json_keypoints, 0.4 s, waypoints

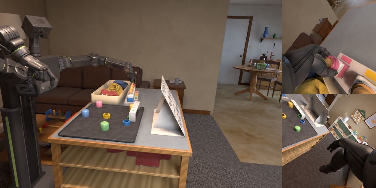R 384 -473 333, 0 0 -100, 96 29 0, 56, tips 13 5 105, 20 74 105, 5 74 105, -9 34 55, -18 33 50. L 581 599 104, 0 0 -100, -26 -97 0, 41, tips 14 -12 105, 20 -65 105, 5 -66 105, -8 -34 53, -18 -33 48. Base. Camera 839 -1154 521, -10 96 -27, 99 11 4
{"right": {"points": [384.2, -472.5, 452.7, 347.5, -484.0, 332.8, 420.4, -461.5, 332.6], "thumb": [12.9, 4.8, 104.7], "index": [20.3, 73.5, 105.4], "middle": [5.1, 73.8, 105.2], "ring": [-8.6, 33.6, 55.1], "little": [-17.9, 32.8, 49.8]}, "left": {"points": [581.3, 598.6, 223.7, 572.8, 569.5, 103.6, 588.5, 628.6, 103.7], "thumb": [13.7, -11.5, 104.6], "index": [20.3, -64.8, 105.3], "middle": [5.2, -65.7, 105.1], "ring": [-8.3, -33.7, 53.2], "little": [-17.9, -33.0, 48.4]}, "base": [0.0, 0.0, 0.000]}

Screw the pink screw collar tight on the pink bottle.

{"right": {"points": [384.1, -471.9, 453.2, 346.9, -483.3, 333.2, 420.8, -460.4, 333.1], "thumb": [12.1, 4.3, 104.6], "index": [20.3, 73.5, 105.3], "ring": [-8.7, 33.8, 55.2], "little": [-17.5, 33.0, 49.7]}, "left": {"points": [579.9, 599.0, 223.2, 561.8, 584.1, 103.3, 597.9, 612.8, 103.1], "thumb": [13.7, -37.5, 98.7], "index": [18.3, -49.8, 102.3], "middle": [5.2, -51.7, 101.1], "ring": [-8.2, -33.6, 50.5], "little": [-17.4, -33.0, 45.2]}, "base": [0.0, -0.1, 0.000]}
